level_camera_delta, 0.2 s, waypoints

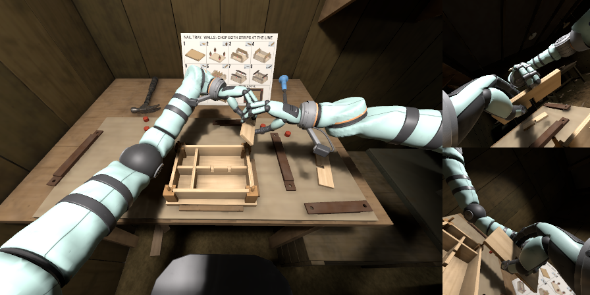R 77 272 300, -68 71 19, -68 -71 18, 38, tips 13 13 105, 20 64 105, 7 64 105. L 84 279 342, 56 66 -50, -69 71 17, 4, tips 13 -29 104, 20 -46 105, 6 -45 105. Base. Head 1 42. Camera 463, 0 77 63, 100 0 0

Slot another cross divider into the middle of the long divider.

R500500500500500500485t502525494i499487497m499487496 L501500501500500500496t502482493i498508497m499509495 B500500500 E500500
